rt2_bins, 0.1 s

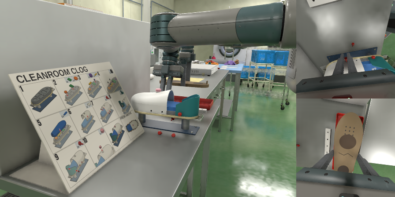R 573 -355 126, 0 0 -100, 0 -100 0, 93. L 591 -51 80, 1 31 -95, -100 5 0, 13. Base. Camera 255 911 339, 38 -89 -23, -92 -40 1

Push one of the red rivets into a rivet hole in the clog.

0 128 128 128 128 128 128 90 128 129 128 128 128 128 254 128 128 128
